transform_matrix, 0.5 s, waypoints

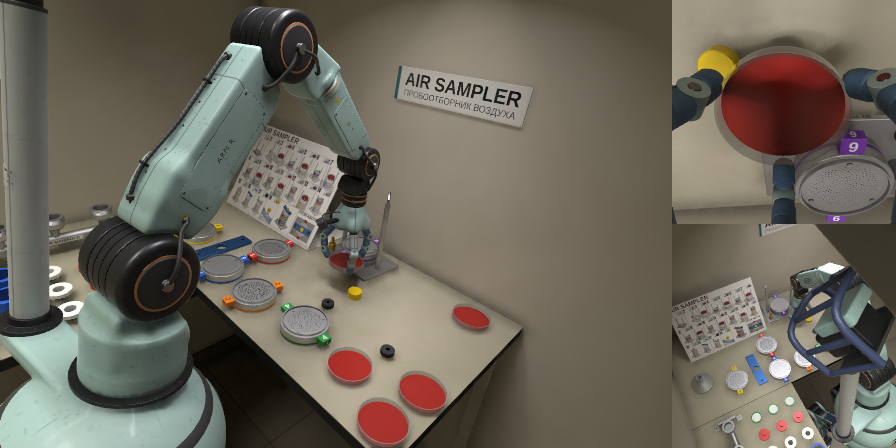R 466 -41 77, 0 -1 -100, 74 68 0, 84, tips 0 -51 147, 43 24 147, -43 25 147. Base. Camera -297 -462 586, 77 47 -43, 56 -82 10
matrix: -0.678 0.735 0.003 0.466 0.735 0.678 -0.006 -0.041 -0.006 -0.002 -1.000 0.077; gripper: 0.084; thumb: 0.000 -0.051 0.147; index: 0.043 0.024 0.147; middle: -0.043 0.025 0.147
base: 0.000 0.000 0.000

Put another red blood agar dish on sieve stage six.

matrix: -0.696 0.718 0.005 0.548 0.718 0.696 -0.004 -0.001 -0.006 0.001 -1.000 0.085; gripper: 0.069; thumb: 0.000 -0.038 0.145; index: 0.026 0.015 0.144; middle: -0.025 0.015 0.144
